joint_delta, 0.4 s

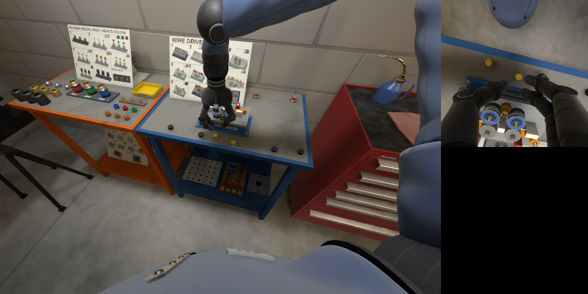R joints 119 24 -113 120 -68 17 103, 628 -32 77, 0 -1 -100, 15 99 -1, 27, tips 0 -24 176, 15 28 178, -15 23 178. Torso joints 605. Base. Camera 133 -8 535, 63 -4 -77, -7 -100 0

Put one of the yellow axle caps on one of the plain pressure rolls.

R479491496497511480491503t500497500i500498500m500503500 B500500500
